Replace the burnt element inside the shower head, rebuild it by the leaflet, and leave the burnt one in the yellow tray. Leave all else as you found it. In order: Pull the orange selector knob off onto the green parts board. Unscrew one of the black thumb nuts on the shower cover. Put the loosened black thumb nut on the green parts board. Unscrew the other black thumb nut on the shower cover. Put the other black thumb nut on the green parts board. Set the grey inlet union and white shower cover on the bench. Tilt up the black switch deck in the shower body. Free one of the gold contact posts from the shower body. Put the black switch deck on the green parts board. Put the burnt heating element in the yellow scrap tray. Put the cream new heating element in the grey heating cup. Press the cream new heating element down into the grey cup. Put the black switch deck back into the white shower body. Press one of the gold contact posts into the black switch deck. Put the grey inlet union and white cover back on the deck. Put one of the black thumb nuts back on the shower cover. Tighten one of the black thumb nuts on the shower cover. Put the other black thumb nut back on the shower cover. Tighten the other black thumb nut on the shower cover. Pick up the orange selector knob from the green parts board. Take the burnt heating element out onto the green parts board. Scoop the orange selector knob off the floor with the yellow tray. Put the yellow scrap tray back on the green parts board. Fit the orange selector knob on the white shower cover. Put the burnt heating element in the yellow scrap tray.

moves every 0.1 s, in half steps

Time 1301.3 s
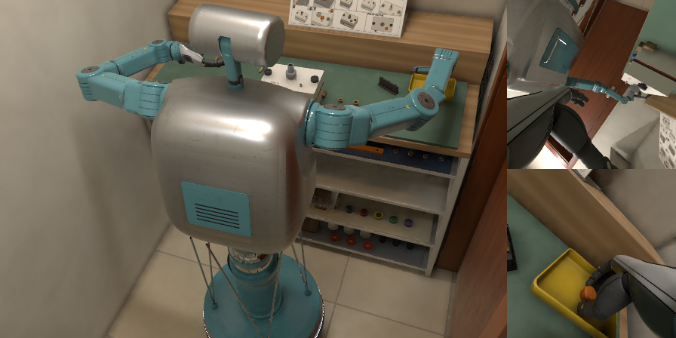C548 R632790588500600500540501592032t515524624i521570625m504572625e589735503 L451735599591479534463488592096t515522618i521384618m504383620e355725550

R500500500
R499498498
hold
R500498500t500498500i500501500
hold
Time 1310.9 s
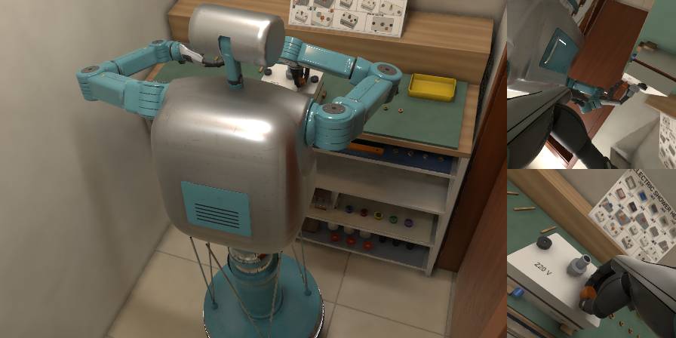C548 R514763580500600500540500591020t515530624i521566625m504565625e569728526 L451735599591479534463488592096t515522618i521384618m504383620e355725550

hold
R500502500
hold
hold
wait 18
R500502500t501507499m501497499
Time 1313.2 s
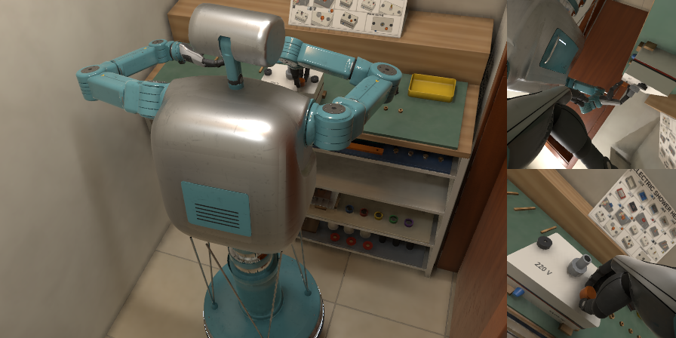C548 R514763580500600500540500591020t515530624i521566625m504565625e569728526 L451735599591479534463488592096t515522618i521384618m504383620e355725550

hold
hold
R498502501
hold
Rt500506498m500498499
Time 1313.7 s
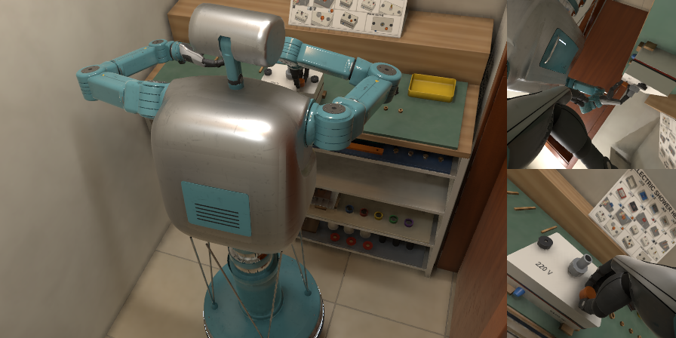C548 R514764580500600499540501591021t515529624i521565625m505565625e569728526 L451735599591479534463488592096t515522618i521384618m504383620e355725550

Rt500505499i500497500
hold
R500502500t501505499i500497499m500499500
hold
R500502500
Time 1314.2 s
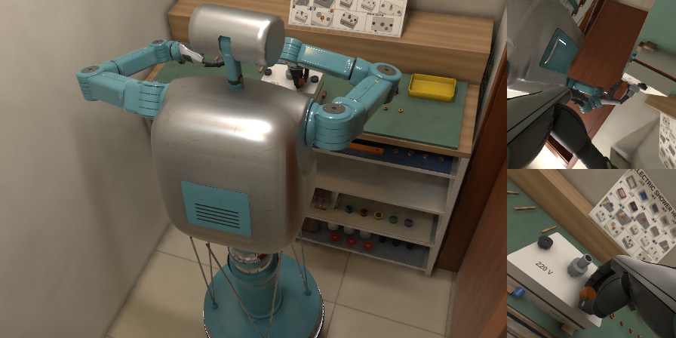C548 R514764580500600500540500591021t515529624i521566625m504565625e569729526 L451735599591479534463488592096t515522618i521384618m504383620e355725550

R500502500
hold
R500504500
hold
hold
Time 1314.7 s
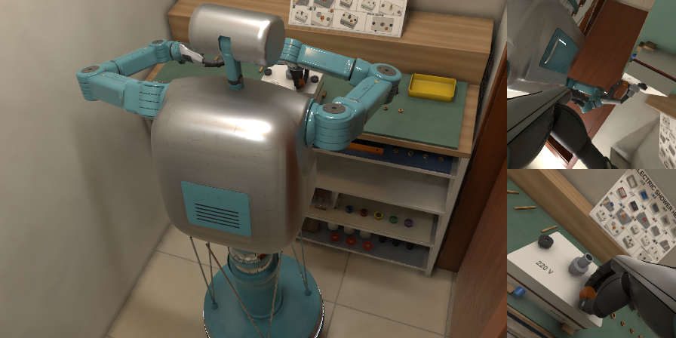C548 R514764580500600500540500591021t515529624i521566625m504565625e569729526 L451735599591479534463488592096t515522618i521384618m504383620e355725550

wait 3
R500502500
hold
R500504500
hold
R500504500
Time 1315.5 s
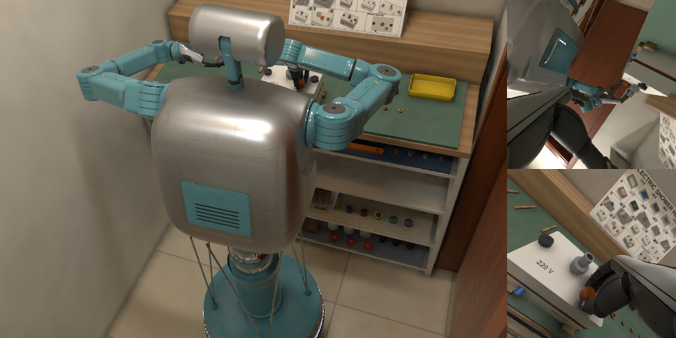C548 R514765580500600500540500591021t515529624i521566625m504565625e569729526 L451735599591479534463488592096t515522618i521384618m504383620e355725550

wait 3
Rt501507498i500496499m500498499
Rt501508498i499495499
Rm500497499
hold
Rt501506499m500498500
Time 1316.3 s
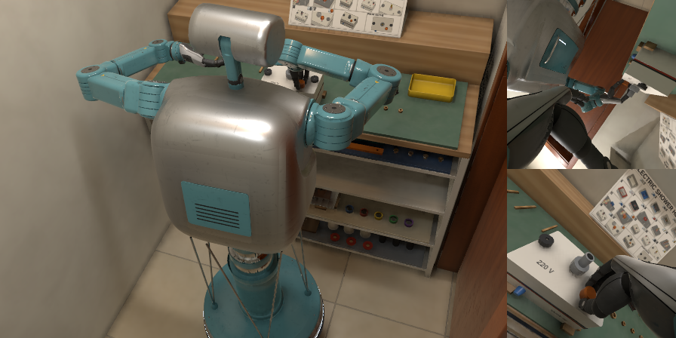C548 R514765580500600500540500591020t515529624i520566625m504565625e569729526 L451735599591479534463488592096t515522618i521384618m504383620e355725550

Rt501505499i500497499m500499500
hold
Rt501506499i500496499m500498499
Rt501507498i500495499
Rt501506498i500496499
Rt500502500i500499500m500499500
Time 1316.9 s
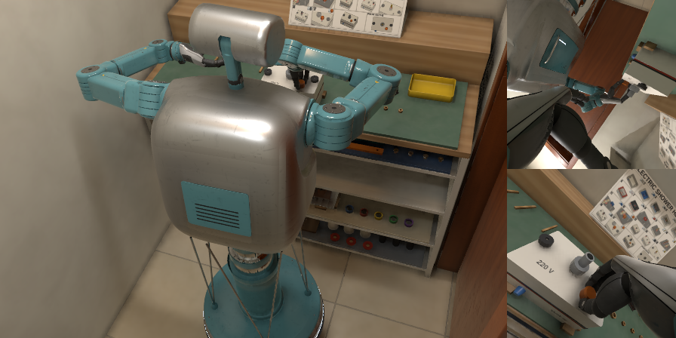C548 R514765580500600500540500591021t515529624i521566625m504565625e569729526 L451735599591479534463488592096t515522618i521384618m504383620e355725550

Rt500499500i500501500m500501500
R500502500t500498500i500502500m500502500
Rt500498500i500502500m500503500
Rt500497500i500503500m500503500
Rt500493500i500506500m500506500
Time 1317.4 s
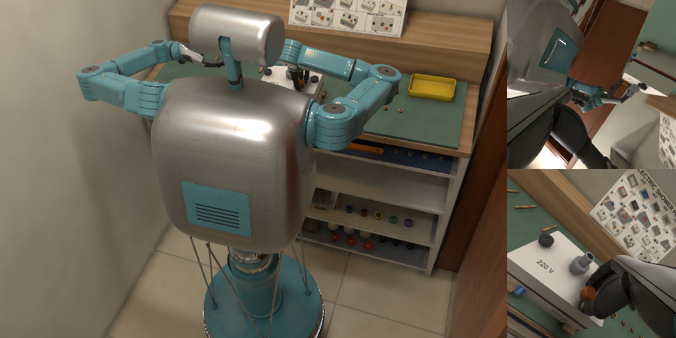C548 R514765580500600500540501592026t515527624i521568625m504568625e569729526 L451735599591479534463488592096t515522618i521384618m504383620e355725550

hold
Ri500503500m500504500
hold
hold
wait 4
R498494501
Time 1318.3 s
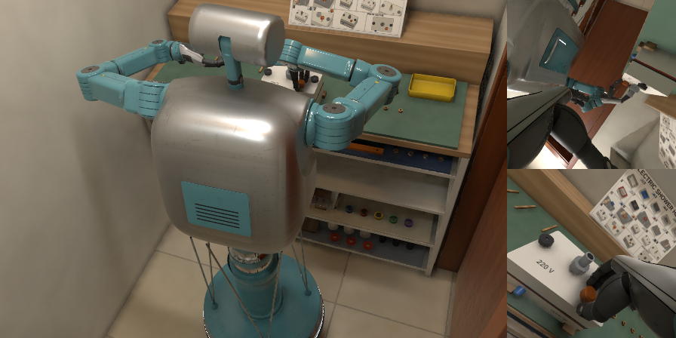C548 R514765580500600500540500591037t515521624i521573625m504573625e569729526 L451735599591479534463488592096t515522618i521384618m504383620e355725550

R498488501
R499478503
R501474502
R501476502
R500482500
